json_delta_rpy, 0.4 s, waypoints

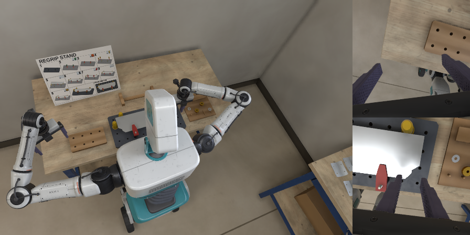R 351 -273 109, 0 1 -100, -5 -100 -1, 39. L 354 422 169, 1 0 -100, 35 -94 1, 128. Base. Camera -234 197 1328, 39 -32 -87, -40 -90 15

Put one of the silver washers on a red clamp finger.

{"right": {"position": {"x": 27.2, "y": -81.2, "z": 1.2}, "rotation": {"roll": -0.4, "pitch": -0.1, "yaw": 0.0}, "grip": 0.28}, "left": {"position": {"x": -0.2, "y": 0.2, "z": -0.1}, "rotation": {"roll": 0.1, "pitch": 0.0, "yaw": 0.0}}}
